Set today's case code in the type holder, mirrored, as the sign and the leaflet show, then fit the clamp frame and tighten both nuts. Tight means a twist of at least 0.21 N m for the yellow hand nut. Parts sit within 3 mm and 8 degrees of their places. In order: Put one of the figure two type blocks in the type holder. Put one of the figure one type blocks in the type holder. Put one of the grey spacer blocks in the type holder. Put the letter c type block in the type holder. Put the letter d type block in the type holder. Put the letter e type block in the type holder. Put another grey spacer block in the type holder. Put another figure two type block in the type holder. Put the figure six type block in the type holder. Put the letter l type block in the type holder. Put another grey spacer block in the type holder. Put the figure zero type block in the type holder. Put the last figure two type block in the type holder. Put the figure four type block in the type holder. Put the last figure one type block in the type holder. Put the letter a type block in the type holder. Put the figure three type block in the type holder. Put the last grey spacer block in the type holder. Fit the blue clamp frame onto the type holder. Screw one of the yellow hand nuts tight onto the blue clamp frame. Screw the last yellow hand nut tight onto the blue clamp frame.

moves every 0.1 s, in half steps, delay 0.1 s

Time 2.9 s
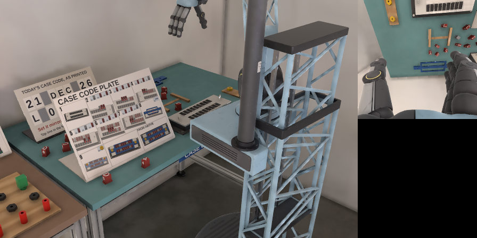C529 R510627703500600500424500435152t500408676i530590678m500590678r470590678e563523606

B489500500
B474500500
B459500500
B451500500
B449500500
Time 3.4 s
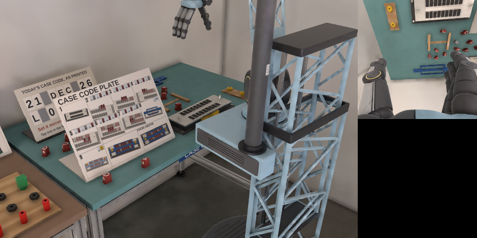C529 R516628695500600500424500435152t500408676i530590678m500590678r470590678e570523599

B452500500
B462500500
B476500500
hold
hold
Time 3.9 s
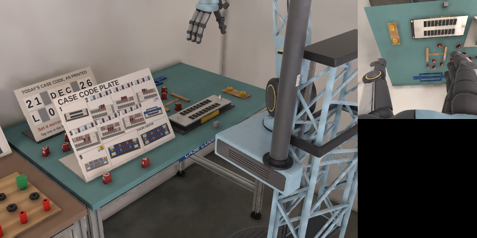C529 R531627679499600500424500435152t500408676i530590678m500590678r470590678e584523582

hold
hold
E499500
E492499
E476498
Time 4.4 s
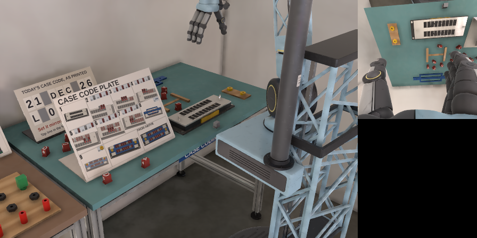C529 R531627678500600500424500435152t500408676i530590678m500590678r470590678e584523582

E454497
E429495
E405493
E383491
E363490
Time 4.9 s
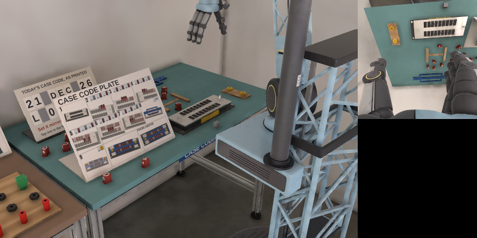C529 R531627678500600500424500435152t500408676i530590678m500590678r470590678e584523582

E346489
E334488
E325487
E321486
E321486
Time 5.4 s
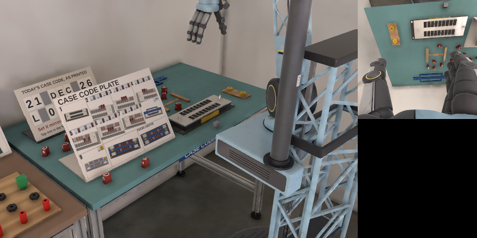C529 R531627678500600500424500435152t500408676i530590678m500590678r470590678e584523582

E325487
E333487
E345488
E362490
E382491
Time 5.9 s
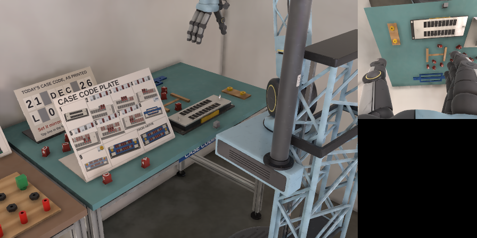C529 R531627678500600500424500435152t500408676i530590678m500590678r470590678e584523582

E404493
E428495
E455497
hold
hold
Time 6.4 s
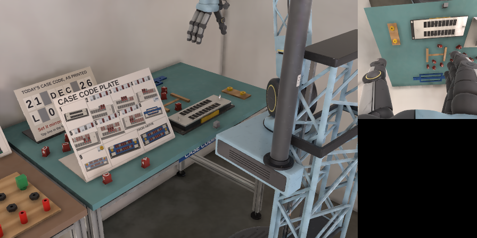C529 R531627678500600500424500435152t500408676i530590678m500590678r470590678e584523582

hold
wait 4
Ri500503499r500503499
Ri500513494r500513494
Ri500521490r500521490
Ri500528482r500528482
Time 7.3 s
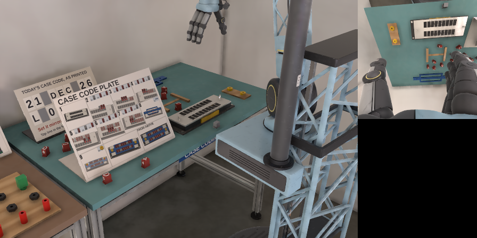C529 R531627678500600500424500435152t500408676i530591678m500590678r470591678e584523582

Ri500521485r500521485
Ri500512490r500512490
hold
Ri500508494r500508494
Ri500507494r500507494
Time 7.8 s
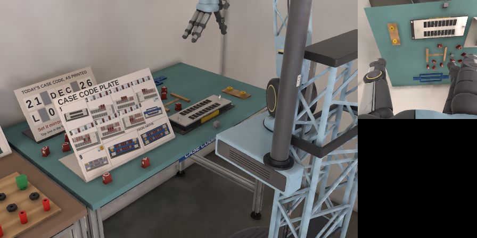C529 R531627678500600500424500435152t500407676i530618663m500590678r470618663e584523582

R492510502500508500500t500504500m500497500
R475524505498522499500t500507500m500493500
R456544510497540498500t500510500m500490500
R438560515495558497500t500511500m500489500
R430572517494566498500t500510499m500489499
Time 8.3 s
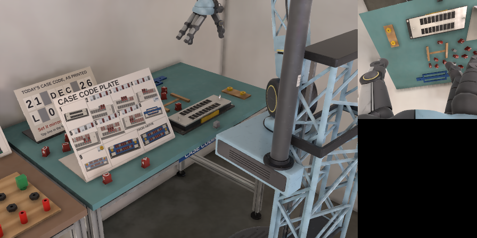C529 R526633679500600499414500448146t500414676i530625657m500583679r470625657e582525587

R427576517494570498500t500508499m500489499
R425578516493572500500t500507499m500490499
R419580519494576501500t500506500m500490500
R419584522493578503500t500507500m500489500
R420586520495578504500t500508500m500488500
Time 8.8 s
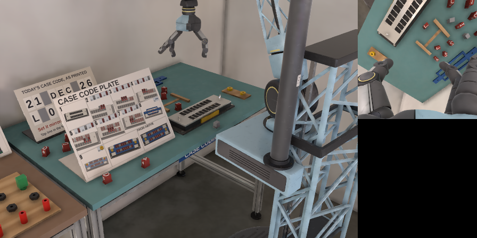C529 R506653684499600492401501514117t500426676i530625657m500567678r470625657e568535605

R423586519494578506500t500508500m500488500
R420582517496578507500t500509500m500488500
R418580516497580508500t500509500m500488500
R416580515497580508500t500509500m500488500
R421578516499574509500t500509500m500488500
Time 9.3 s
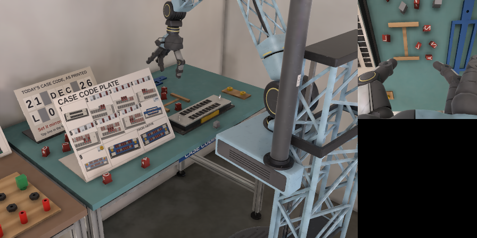C529 R483677689489599490438501578090t500437676i530625657m500549678r470625657e551548617

R436566514500562507500t500509500m500488500
R454548508500548507500t500509500m500488500
R471528508503530507500t500510500m500495500
R484514506502516504500t500511500m500495500
R493504503t500512500
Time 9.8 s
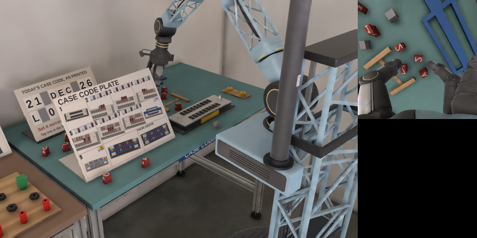C529 R468693692480598496485501599061t500449676i530625657m500533678r470625657e539557620

R499500502502502501500t500512500
Rt500512500
Rt500503499i500499501m500493499r500499501
R500500500t500501500i500499500m500500501r500499500
Rt500502500
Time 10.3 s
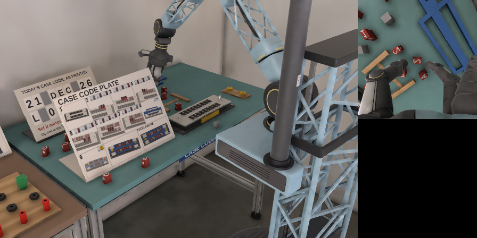C529 R467693693480598498489500599043t500464676i530625657m500530678r470625657e538557620

Rt500504499m500498499
Rt500510498i500499500m500487496r500499500
R500506500t500502500i500505495m500499500r500505495
R501522498t500503501
R501536498i500505496r500505496
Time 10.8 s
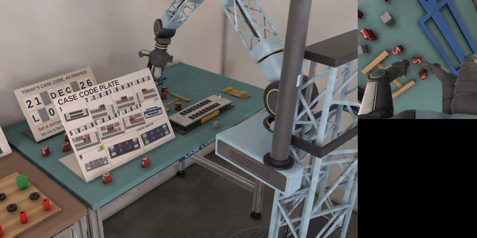C529 R467694693480598498489500599030t500469675i530617663m500522676r470617663e538557620

R501532498i500505496r500505496
R501520498i500506495m500499500r500506495
R501510498t500502499i500504496m500497499r500504496
R500506500t500501500m500499500
R500504500t500504500m500497500
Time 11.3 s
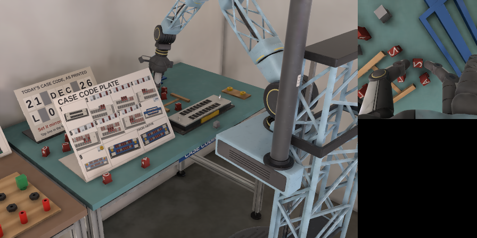C529 R467700692480598498488500599035t500469676i530623659m500527678r470623659e537560623

R500502500t500505500i500503497m500496500r500503497
Rt500505500m500495500
Rt500505500m500495500
Rt500505500m500496500
Rt500501500m500499500
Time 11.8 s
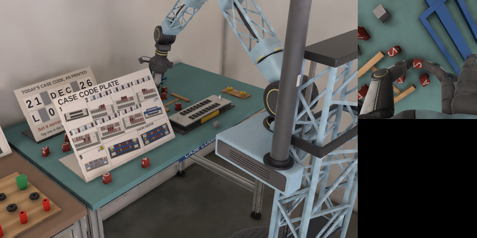C529 R467701692480598498489500599024t500475676i530620661m500522678r470620661e537561623

Rt500506498i500502498m500491497r500502498
Rt500511496i500499501m500482493r500498501
R500494500t500513495i500494504m500480492r500494504
R503474499t500513495i500493506m500481492r500493505
R514454493500496500500i500492506m500481493r500495503
R545442479500486500500t500512496i500492505m500482493r500499501
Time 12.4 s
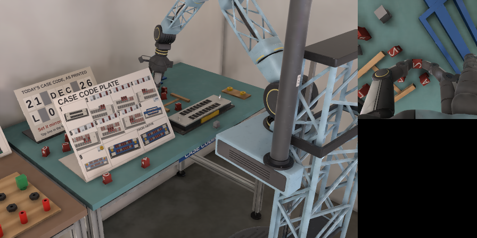C529 R467699692480598498489500599018t500477675i530615665m500519677r470611668e537559622

R573444464500478500500i500492505r500501499
R593458453500472500500
R601474446498468499500i500493504r500501499
R606484447498466499500r500497502
R609488449498466499500i500494503r500495503
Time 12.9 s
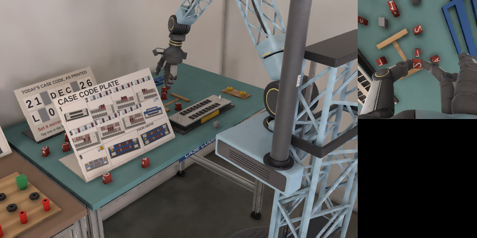C529 R487687682480598494468499595018t500478675i530605671m500519677r470608670e553545614

R606490450498466499500i500496502
R606490450497466498500i500496502r500498501
R606488450497466498500t500511496i500496501r500498501
R603488447498468499500
R596494450498470499500
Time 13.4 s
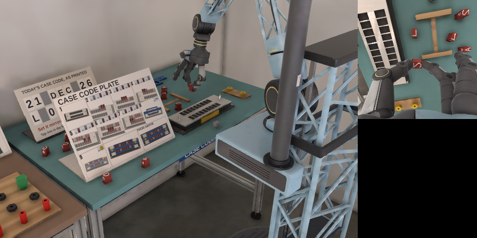C529 R516683668483598489440499580018t500478675i530598675m500519677r470603673e571535606

R578508460498474499500i500499501r500498501
R545532479497484498500
R516544494
R502538501
R500522500r500498501
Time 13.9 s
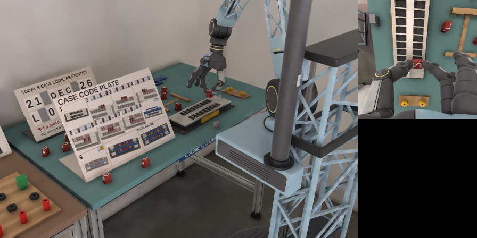C529 R532688660486598485426500568018t500478675i530595676m500519677r470601674e578533604

hold
hold
hold
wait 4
R499502497
R498504496501502503500
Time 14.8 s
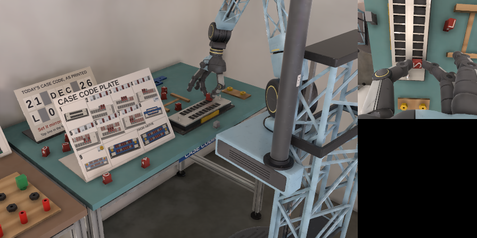C529 R532691660486598485426500568018t500478675i530595677m500519677r470599675e577534606

R498508496
R501510498
R500508500
R498506499
hold
